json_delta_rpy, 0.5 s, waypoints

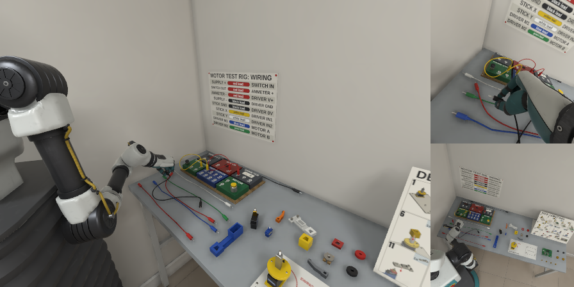R 401 -343 79, 31 0 -95, 50 -85 16, 2, tips 15 33 126, 17 54 126, 6 45 63, -10 43 55, -22 41 51. Base. Camera -459 -511 580, 91 -7 -41, -11 -99 -7

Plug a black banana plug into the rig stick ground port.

{"arm": {"position": {"x": 13.7, "y": 10.1, "z": -59.5}, "rotation": {"roll": 7.0, "pitch": 6.3, "yaw": 0.9}, "grip": 0.00, "thumb": {"thumb_x": 0.8, "thumb_y": 14.3, "thumb_z": -4.5}, "index": {"index_x": 1.7, "index_y": -11.5, "index_z": -3.5}, "middle": {"middle_x": 0.0, "middle_y": 0.0, "middle_z": -0.1}, "ring": {"ring_x": -0.1, "ring_y": 0.3, "ring_z": -0.1}, "little": {"little_x": 0.4, "little_y": 0.0, "little_z": -0.1}}, "base": {"forward": 0.1, "left": 0.0, "turn_left": 0.0}}
